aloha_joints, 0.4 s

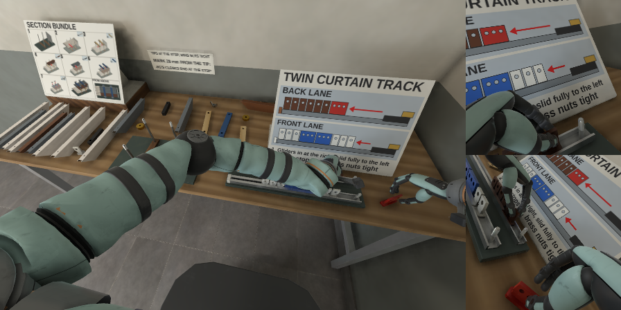R joints 57 96 -83 105 120 -19 -18, 449 -396 50, 1 11 -99, 90 44 5, 17, tips 12 24 105, 17 54 105, 3 54 105. L joints 82 2 -89 69 34 -55 142, 495 -240 46, 8 -59 -80, -99 1 -10, 0, tips 13 -33 104, 17 -46 105, 3 -45 105. Torso joints 267. Base. Head 12 46. Camera 123 13 548, 61 14 -78, 20 -98 -2
[1.433, 0.039, -1.547, 1.209, 0.602, -0.966, 2.481, 0.00, 0.013, -0.033, 0.104, 0.017, -0.046, 0.105, 0.003, -0.045, 0.105, 0.997, 1.676, -1.450, 1.837, 2.092, -0.326, -0.311, 0.21, 0.012, 0.024, 0.105, 0.017, 0.054, 0.105, 0.003, 0.054, 0.105, 0.267, 0.000, 0.000, 0.000, 0.201, 0.800]

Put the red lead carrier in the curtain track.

[1.423, 0.078, -1.544, 1.259, 0.597, -0.979, 2.484, 0.00, 0.014, -0.041, 0.101, 0.017, -0.041, 0.103, 0.004, -0.042, 0.103, 0.976, 1.664, -1.438, 1.825, 2.118, -0.323, -0.352, 0.22, 0.013, 0.023, 0.105, 0.017, 0.054, 0.105, 0.003, 0.054, 0.105, 0.267, 0.000, 0.000, 0.000, 0.204, 0.799]
